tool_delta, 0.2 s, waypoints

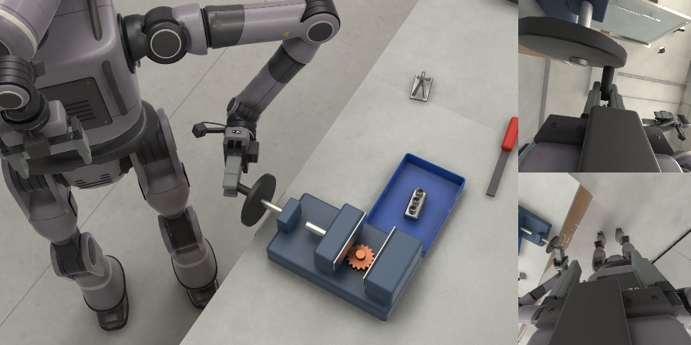R -428 1063 696, 0 100 0, -98 0 -21, 94. L -179 1386 823, -11 -10 -99, 6 -99 10, 18. Camera 1507, -7 85 52, 100 9 0

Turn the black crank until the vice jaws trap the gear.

R499500500 L516501466501501501497
